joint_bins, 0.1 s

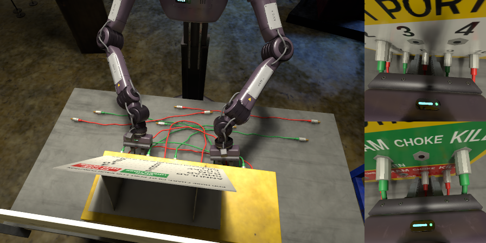R joints 39 25 -56 66 -17 -43 -110, 679 -153 67, 64 1 -77, 1 -100 0, 27. L joints 50 28 -69 62 -29 -49 -99, 681 220 70, 56 21 -80, 1 -97 -25, 27. Torso joints 868. Base. Camera 1023 102 956, -54 -9 -84, -15 99 -1

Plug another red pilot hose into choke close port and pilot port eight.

126 131 129 135 127 126 130 63 127 130 129 133 126 125 130 64 128 128 128 128
